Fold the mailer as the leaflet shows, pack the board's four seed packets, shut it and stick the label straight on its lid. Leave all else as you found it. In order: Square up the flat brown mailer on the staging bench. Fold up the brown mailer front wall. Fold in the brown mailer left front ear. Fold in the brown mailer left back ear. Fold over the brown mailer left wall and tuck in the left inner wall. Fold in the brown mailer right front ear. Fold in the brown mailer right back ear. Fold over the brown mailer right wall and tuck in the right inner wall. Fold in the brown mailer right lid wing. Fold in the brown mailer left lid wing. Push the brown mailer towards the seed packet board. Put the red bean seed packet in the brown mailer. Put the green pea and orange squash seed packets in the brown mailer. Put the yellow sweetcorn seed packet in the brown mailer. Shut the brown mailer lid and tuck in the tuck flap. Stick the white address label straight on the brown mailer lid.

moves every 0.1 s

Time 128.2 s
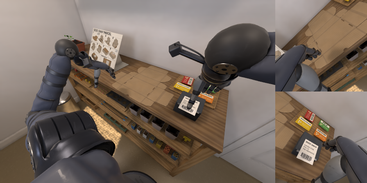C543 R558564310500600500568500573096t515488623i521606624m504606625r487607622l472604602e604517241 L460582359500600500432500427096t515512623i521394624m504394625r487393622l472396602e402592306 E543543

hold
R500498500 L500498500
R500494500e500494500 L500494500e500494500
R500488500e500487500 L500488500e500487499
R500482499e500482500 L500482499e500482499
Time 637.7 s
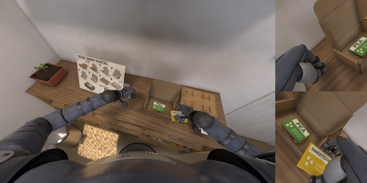C556 R571656305499600494504506600067t516505625i521588625m504588625r487588621l473585609e626599222 L498653338529595508439525425000t512450621i521453624m505447625r487450621l472447609e401607274 E500556

R471501510500502500500
R471501509
R471501509500502500500
R474501514501504500500
R478501520501505500500
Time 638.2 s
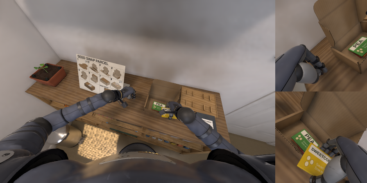C556 R556657312499600494510506599067t515505625i521588625m505588625r487588621l473585609e611615230 L498653338529595508439525425000t512450621i521453624m505447625r487450621l472447609e401607274 E500556

R480501523501506500500
R481501524501507500500e473518524
R486504524502508499500
R490507524502509498500
R492510524502509498500
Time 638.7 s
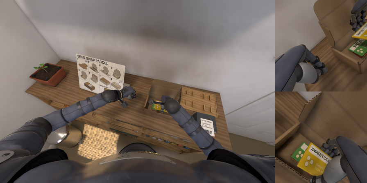C556 R548659325500600497524503597067t515505625i521588625m505588625r487588621l473585609e596624241 L498653338529595508439525425000t512450621i521453624m505447625r487450621l472447609e401606274 E500556

R494513522502508498500
R497520515
R500525507
R501520502
R500513500
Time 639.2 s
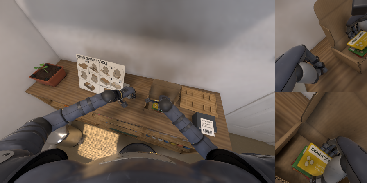C556 R547669331501600498530501596067t515505625i521588625m505588625r487588621l473585609e589627244 L498653338529595508439525425000t512450621i521453624m505447625r487450621l472447609e401606274 E500556

R500509500
R500509500
R500508500
R500508500
R500505500
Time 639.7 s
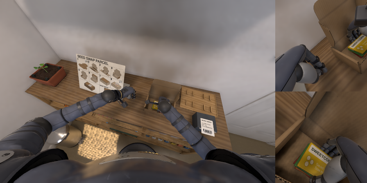C556 R547674331501600498530501596067t515505625i521588625m505588625r487588621l473585609e589627244 L498653338529595508439525425000t512450621i521453624m505447625r487450621l472447609e401606274 E500556

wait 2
Rt500509500i500495500m499497499
Rt500503500i500498500m500499500r500499500
Rt500499500i500501500m500501500r500501500l500501500
Rt500498500i500502500m501502500r500503500l500502500
Rt500497500i500504500m500504500r500504500
Rt500496500i500505500m500505500r500505500l500504500
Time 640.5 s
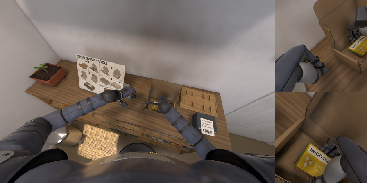C556 R547674331501600498530501596074t516502624i521591625m504591625r487591622l473587609e589627244 L498653338529595508439525425000t512450621i521453624m505447625r487450621l472447609e401606274 E500556

Rt500495500i500506500m500506500r500506500l500509497
Rm500504500r501505500
Rl500506498
Rl500501500
hold
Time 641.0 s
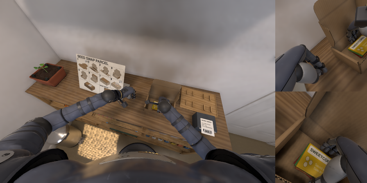C556 R547674331501600498530501596083t515498624i521596625m504596625r488596622l473596606e589627244 L498653338529595508439525425000t512450621i521453624m505447625r487450621l472447609e401606274 E500556

Rl499500500
Rl499501500
hold
hold
R500489499e503498503 L504500500501502499500
R500478499 L507501501502503497500
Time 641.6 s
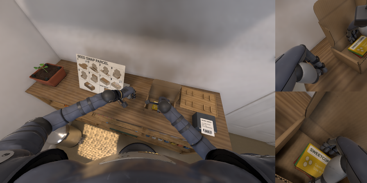C556 R547672331501600498530501596083t515498624i521596625m504596625r488596622l472597606e589627244 L498653338530595508438526426000t512450621i521453624m505447625r487450621l472447609e401606274 E500556

R499474498501500499500 L508501501502503497500
R498475496502501499500 L508501501501504497500
R497474496503500500500 L508501501502504497500
R497475496504500500500t500504500i500496500m500496500r500496500l500498501 L508502500502503496500
R497475497505500499500t500505500i500495500m500495500r500495500e503499502 L509502500501504496500
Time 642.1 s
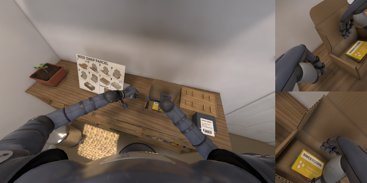C556 R546658329502600503530496595082t515498624i521595625m504595625r488596622l472596606e590627244 L503654339537593509436532431000t512450621i521453624m505447625r487450621l472447609e402606276 E500556

R496475497505500499500t500508500i500495500m500495500r500495500l501494502 L508501501502504497500
R497476499506500499500t499504500i500495500m500495500r500495500l501496502 L508501501502503497500
R496476500506500499500t499504500i500495500m500495500r500495500l500493502 L508502500501503496500
R496475500507500498500t500504500i500495500m500495500r500495500l500493501 L508502501502503496500
R497475502508500498500t500508500i500491500m500492500r500492500l500493500 L507502501502502496500
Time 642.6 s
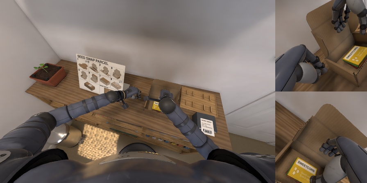C556 R544644329504599515530484594065t515506624i521587625m504587625r488587622l473585610e590627245 L508654339543590510433539436000t512450621i521453624m505447625r487450621l472447609e404605279 E500556

R498475503508500498500t500509500i500495500m500495500r500495500l499495499 L508503501501502495500
R498475504508500497500t500504500i500495500m499495500r500495500 L508502502501502495500
R498476504508500497500t500503500i500496500m499496500r500496500e500498508 L508502502502502496500
R499476504508500497500t500503500i500497500m500499500r500494500l500498500 L507503502502502496500
R500476506508500498500t501517497i500491499m500496499r500494500l500497500 L508502502502502495500
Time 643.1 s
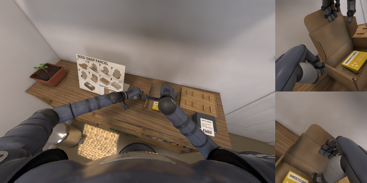C556 R544630332510595530529468590049t515514625i521578625m504579625r488579622l472580609e589626248 L513656340551585510435546440000t512450621i521453624m505447625r487450621l472447609e406603283 E500556

R501479509507500498500t500504500i500495500m500495500r500495500l500496500 L508503502501502495500
R502480513506500498500t500503500i500496500l500497500 L508503502501503495500
R503480515506500498500m500496500r500498500 L507502502502502496500
R504482516506500498500t501512498i500494499 L507502502502502496500
R504484516506500498500t500500501i500499500 L507503501501502496500
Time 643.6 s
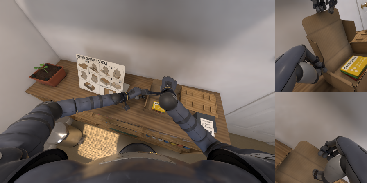C556 R545619339513590541527457586034t515524624i521572625m504573625r488573622l472576609e589625254 L517657341559580510437554444000t512450621i521453624m505447625r487450621l472447609e409599290 E500556

R505491518t500498500i500501500e504495513 L507504502501502497500
R507500521t499494501 L507507501500501498500
R506510518 L506507501
R504518512 L505507500
R502513505 L503505499
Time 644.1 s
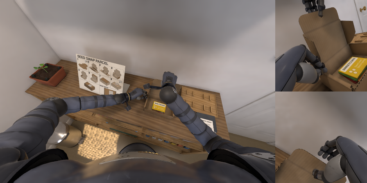C556 R548621348514589544527454585036t515522624i521573625m504573625r488573622l472576609e590624258 L521660342562578510438556445000t512450621i521453624m505447625r487450621l472447609e414599293 E500556

hold
hold
hold
hold
hold
R500501500 L500503500
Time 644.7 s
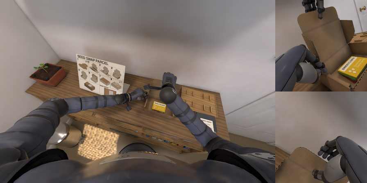C556 R548622349514589544527454585036t515521624i521573625m504573625r488573622l472576609e590624258 L521661342562578510438556446000t512450621i521453624m505447625r487450621l472447609e414599293 E500556

R500502500 L500506500
L500506500
L501505499
L501504499
L500503500
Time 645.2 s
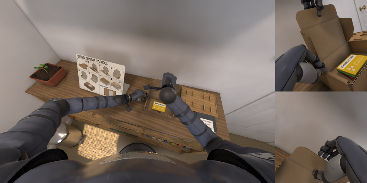C556 R548623349514589544527454585036t515521624i521573625m504573625r488573622l472576609e590624257 L521663342562578510438556445000t512450621i521453624m505447625r487450621l472447609e416600293 E500556

hold
L500503500
Rt500505500i500497500m500497500r500496500l500496500 Lt507474484i498516491m500511494
Ri500496500m500496500r500495500 Lt506479488i498513493m499510495
Rt500505500m500496501r500495500l500496500 Lt505484492i498512494m499508496r500501500l500503500
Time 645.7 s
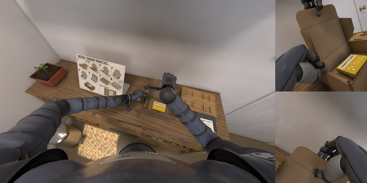C556 R548623349514589544527454585029t515526624i521570625m504570625r488569622l472572609e590624258 L521663342562578510438556446000t513450621i522454624m504447625r487450621l472447609e416600294 E500556

Rt500505500i500496501m500496501r500495500l500495500 Lt505486494i498509496m500507497r500499500l500501500
Rt500504500i500496500m500495500r500495500l500495500 Lt505486493m501507497
Rt500504500i500495500m500494500r500495500l500495500 Lt504485493m501508497r500499500l500499500
Rt500504500i500494500m500494500r500495500l500494500 Lt504488494i498508496m501507497l500499500
Rt500504500m500495500r500495500l500494500 Lt504493497i499506497m501506498l500501500
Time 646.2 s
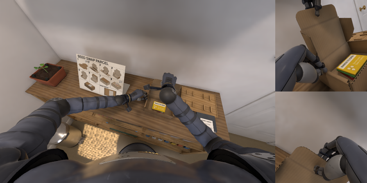C556 R548623349514589544527454585015t515532625i521563626m504562626r488562622l472564609e591624258 L521663342562578510438556446000t512450621i521453624m504447625r487449621l472448609e416600294 E500556

Rt500504500i500495500m500494500r500495500l500494500 Lt504499500i499503499m500504499l500499500
Rt500505500i500494500m500494500r500495500l500494500 Lt503502501i500501500m500503499l500501500
Rt500505500i500494500m500494500r500495500l500494500 Lm500503499l500499500
Rt500505500i500494500m500494500r500495500l500494500 Lt504499500i500502499
Rt500500499i500494500m500495500r500495500l501499499 Lt504498499i499503498m501504498
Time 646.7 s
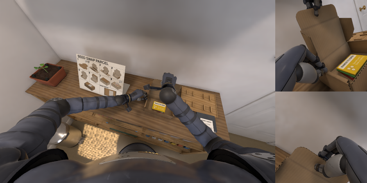C556 R548622349514589544527454585003t515536625i521554626m504553626r488554622l472557610e590624258 L521663342562578510438556446000t512451621i521453624m504447626r487449621l472447609e416600294 E500556

Rt501515495i500492497m500497498r500495500l501497499 Lt504497499
Rt503530486i499486493m501494496l501496499 Lt504496499i499504499
Rt506541477i498482489m501491494r501494497l500498499 Lt504495498m500505498
Rr501492496l501496499 Lt504497499i499506498r500504500l500502500
Ri498482490m500490494 Lt504501501i500504499m500503499l500504500
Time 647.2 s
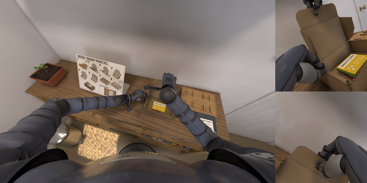C556 R548623349514589543526454585000t516539623i522552624m504552625r487552622l472556609e591624257 L521664342562578510438556446000t512451621i521453625m503447626r487451622l472448609e416600294 E500556

Rt505537479i497481490l501497499 Lt504501501m501503499
Rl501496499
hold
hold
R500500500 L500504499
L500506499
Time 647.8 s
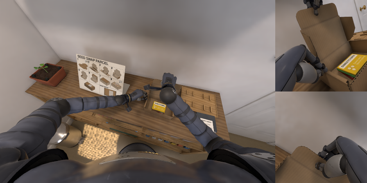C556 R548623349514589544526454585000t515539623i521552624m502551624r487551622l472555609e591624258 L521664342562578510438557446000t512451621i522453625m504447626r487453621l472451609e416600294 E500556

hold
hold
Rr502492496
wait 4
L500509499
R500500500502501500500 L500512499
R498501494507502498500
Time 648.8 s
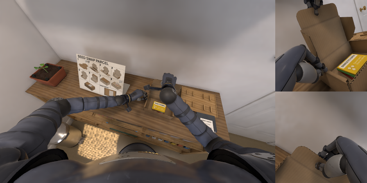C556 R548623349514589544526454585000t515539623i521552624m502551624r487551622l472555609e591624257 L521664342563577510438557446000t513450621i522452625m504446626r487453621l472451609e417600294 E500556

R496503488513503496500 Lm500504498
R495506486516503496500
R495508487516502495500e505503478
R496511489516501495500i498482491r502491495l501496499
R497512491515501496500
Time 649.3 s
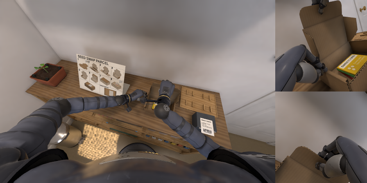C556 R546624342523572566522430568000t515539623i521552624m502551624r488552622l471556610e593625247 L521664343563577511439557446000t513450621i522452625m503446626r487453621l472451609e417600295 E500556

R498511496509501497500t505537480m503489494
R500509501
R501508504500501501500t505536480r501491495l502494498
R501507504
Rm501490495
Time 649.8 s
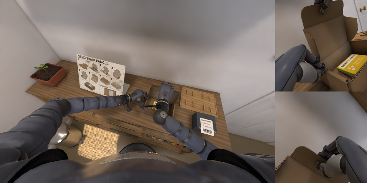C556 R545625341525565572520424562000t515540623i521552625m504552625r488552622l471556610e594626244 L521664343563577511439557446000t513450621i522452625m503446626r487453621l472451609e417600295 E500556

hold
hold
R500512501506501499500
R499517498512501496500
R499520498514501496500
R499522500514501496500
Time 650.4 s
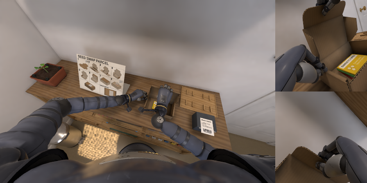C556 R545627339528552581516414549000t515540623i521552625m503552625r488552621l472554609e594626242 L521664343563577511439558446000t513450621i522452625m503446626r487453621l472451609e417600295 E500556

R500522501514501496500
R500522502514500496500
R501521503513500496500
R501519503512500496500m502489494r501493496
R501515504507501498500
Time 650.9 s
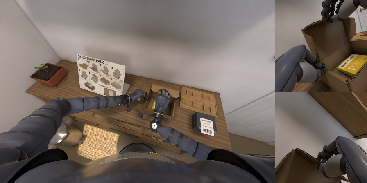C556 R545634338532524592507403523000t515540624i521552624m504552625r488551620l473550608e591627243 L521664343563577511439557446000t513450621i522452625m503446626r487453621l472451609e417600295 E500556

hold
Rm498489495r501495497l500501501
hold
hold
Rt506536480m501487493l500499500
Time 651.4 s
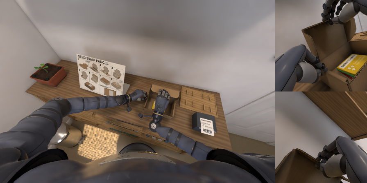C556 R544634339532521592507402520000t514540623i521552624m503553625r488551620l473551609e590627244 L521664343563577511439557446000t513450621i522452625m503446626r487453621l472451609e417600295 E500556

hold
hold
R501504502t503520492i499491496m503492496r500498499
R501501502t499500500i500499500m501500500r501500500l500501500
R501500502t500499500i500502500m500502500r500502500l500502500
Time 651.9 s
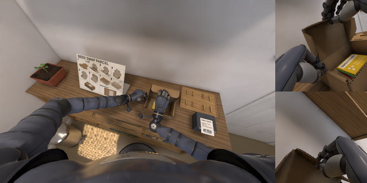C556 R544634338532522592507402521000t514539624i520552625m502553625r488552620l473550609e591627243 L521664343563577510439557446000t513450621i522452625m503446626r487453621l472451609e417600295 E500556

R501500502t500498499i500503500m499504500r500503500l500504500
R501500502499500500500t500497500i500503500m499504500r500504500l500505500
R501500502498500500500t500492500i500507500m499509500r500508500l499511500
R502498502495500502500t501485501i500517500m499515500r500514500l500518501
R502496502491500503500t501479501i500526499m501516500r500526500l499521501
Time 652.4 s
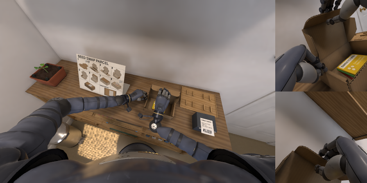C556 R544632338531526591508403525018t514530624i521563625m500564625r488562620l472563609e592626242 L521664342563577510439557446000t513450621i522452625m503446626r487453621l472451609e417600295 E500556

R501495502489500504500t501475500i500531498m502522500r500534499l499526500
R501495502489500504500t500481500i500519500m501515500r501523499l500520499
R501494502489501504500i500507501m501513500r500509500l501512498
R501494501490500503500i500499501m501506500r500499501e502500499
R501497501493500502500m502504500r500497502
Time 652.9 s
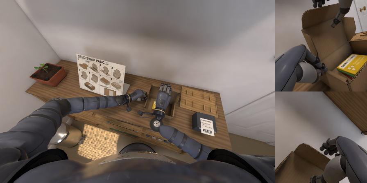C556 R544629338529546584514411543069t515505624i521590625m502588625r488592621l473589609e593626240 L521664342563577510439557446000t513450621i522452625m503446626r487453621l472451609e417600295 E500556

R501500502r500498501
hold
hold
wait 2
R501502503
R502502504
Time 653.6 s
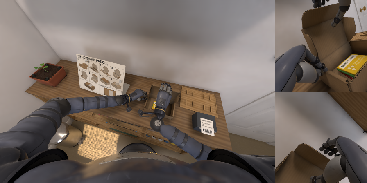C556 R544629338529548583515412545070t515504624i521589625m504589625r488590622l473588610e593626240 L521664342563577510439557446000t513450621i522452625m503446626r487453621l472451609e417600295 E500556

hold
hold
hold
R502501504494500502500
R502502506488500504500
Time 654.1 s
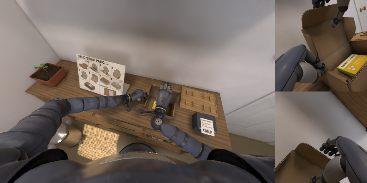C556 R545630339528553580516415551070t515504624i521589625m504589625r488590622l473588610e593626240 L521664342563577510439557446000t513450621i522452625m503446626r487453621l472451609e417600295 E500556

R502503507486500505500
R503503507486500505500
R503502508486500505500
R502503508486500505500
R502504507485500505500e497500511
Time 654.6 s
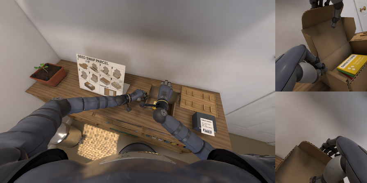C556 R545632341522575563524433571070t515504624i521589625m504589625r488590622l473588610e591627242 L521664342563577510439557446000t513450621i522452625m503446626r487453621l472451609e417600295 E500556

R503504507485500505500
R503504508486500505500
R503505507486500505500
R502505505486500505500
R501506503486500505500
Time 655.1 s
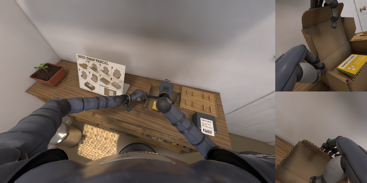C556 R546634343513590541529457586070t515504624i521589625m504589625r488590622l473588610e589627249 L521664342563577510439557446000t513450621i522452625m503446626r487453621l472451609e417600295 E500556

R501507502486500505500
R501508501486500505500
R501508500486501505500e496498513
R500508499486500504500
R500505500491500502500
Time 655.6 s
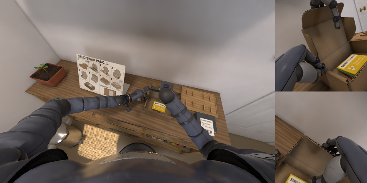C556 R546639341505598517532482593070t515504624i521589625m504589625r488590622l473588609e587626255 L521664342563577510439557446000t513450621i522452625m503446626r487453621l472451609e417600295 E500556

R500503501497500501500
hold
Rl499504499
hold
R500501499l499504499
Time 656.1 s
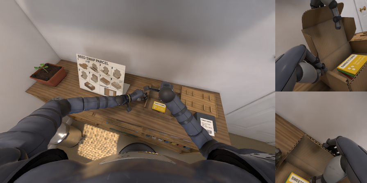C556 R545639341505599516532483593070t515504624i521589625m504589625r488590622l472591608e586626255 L521664342563577510439557446000t513450621i522452625m503446626r487453621l472451609e417600295 E500556

R500501497l500501500
R499501496499500500500
R499501496
R498501496499500501500i500499500
R499501496
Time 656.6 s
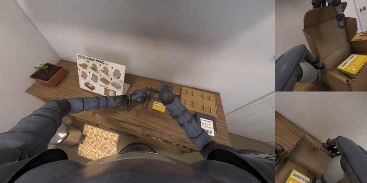C556 R544639338504599515532485593070t515504624i521590625m504590625r488590622l473591609e586627254 L521664342563577510439557446000t513450621i522452625m503446626r487453621l472451609e417600295 E500556

R499501496499500500500
R499501496499500500500m500499500
R499501496
R499501496499500501500i500498501
R499502496
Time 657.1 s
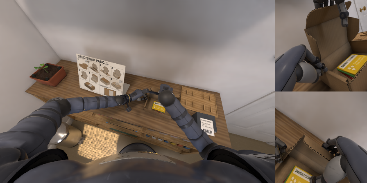C556 R544639335504599514532486594071t515504624i521590626m504590625r488590622l473590609e586627252 L521664342563577510439557446000t513450621i522452625m503446626r487453621l472451609e417600295 E500556

R499502496499500500500m500498500
R499502496498500500500
R499503496i500497500
R499503496
R498503496499500500500
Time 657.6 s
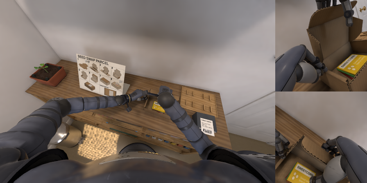C556 R543640332504599512532487594070t515504624i521589626m504589625r488590622l473590609e585628251 L521664342563577510439557446000t513450621i522452625m503446626r487453621l472451609e417600295 E500556

R499502496
R499503496499500501500i500498499
R499503496m500499499
R499503496499500500500
R499503496498500500500
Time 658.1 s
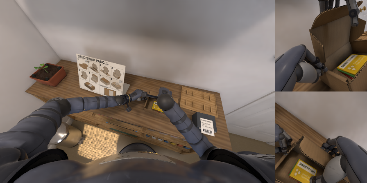C556 R542641330503599511532489594070t515504624i521589625m504589625r488590622l473590609e585628249 L521664342563577510439557446000t513450621i522452625m503446626r487453621l472451609e417600295 E500556

R499503497
R499503497i500498501
R498503496499500501500
R498503496m500498501
R499503497
